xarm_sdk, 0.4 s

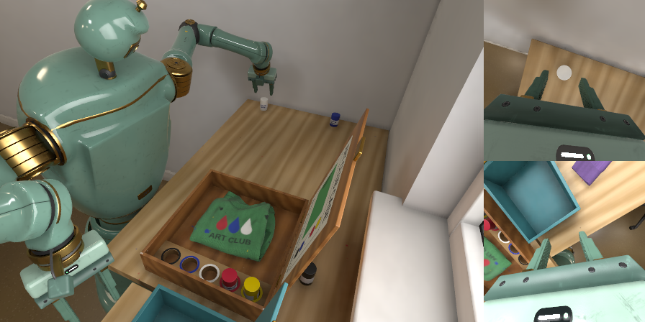R 447 -345 163, 23 -5 -97, -22 -97 0, 55. L 230 655 98, -8 38 -92, 98 22 0, 59. Base. Camera 778 -419 672, -40 67 -63, 85 53 1
right.set_servo_cartesian([446.6, -345.1, 163.0, 180.0, -13.9, -12.9])
right.set_gripper_position(428)
left.set_servo_cartesian([229.8, 655.3, 97.7, 179.8, -23.1, 102.5])
left.set_gripper_position(460)
base.move(0.0, 0.0, 0.0)

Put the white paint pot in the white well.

right.set_servo_cartesian([446.7, -345.3, 163.0, 180.0, -13.9, -12.9])
left.set_servo_cartesian([230.0, 657.4, 87.4, 179.8, -23.1, 102.4])
left.set_gripper_position(437)
base.move(0.0, -0.1, 0.0)
